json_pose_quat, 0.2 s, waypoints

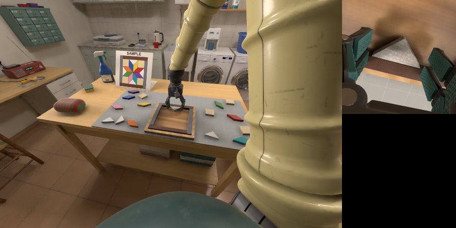R 662 -280 913, 0 -1 -100, 55 84 -1, 80. Base. Head -22 41. Camera 128 -32 1361, 70 -28 -66, -38 -93 0
{"arm": {"position": [0.662, -0.280, 0.913], "rotation": [0.003, 0.287, 0.958, -0.005], "gripper": 0.080}, "base": [0.000, 0.000, 0.000], "head": [-0.387, 0.720]}

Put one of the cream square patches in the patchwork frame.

{"arm": {"position": [0.662, -0.281, 0.918], "gripper": 0.088}}
